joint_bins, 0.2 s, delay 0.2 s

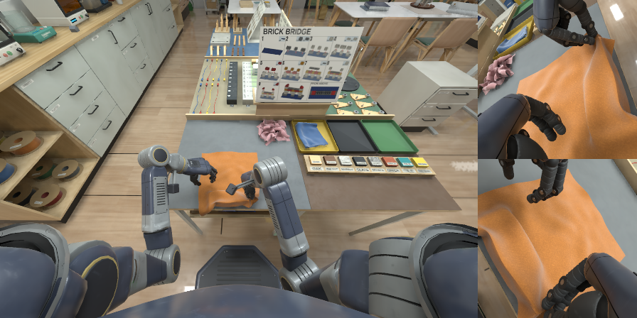R joints -65 11 39 115 -8 -104 -2, 349 -45 65, -27 -12 -95, 87 39 -30, 0, tips 15 38 126, 25 49 125, 7 50 127, -10 43 56, -22 42 51. L joints 9 12 -1 104 37 -102 -63, 412 140 56, 0 -1 -100, -38 92 -1, 37, tips 15 -21 125, 24 -72 125, 6 -73 126, -10 -40 66, -21 -39 60. Torso joints 532. Base. Head 0 54. Camera 105 1 643, 58 0 -81, 0 -100 0

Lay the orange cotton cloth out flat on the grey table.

122 105 124 140 137 142 146 0 128 128 128 128 128 128 128 128 128 128 128 128 128 128 128 126 131 129 129 120 137 148 96 128 128 128 128 128 128 128 128 128 128 128 128 128 128 128 128 128 128 128 128 128
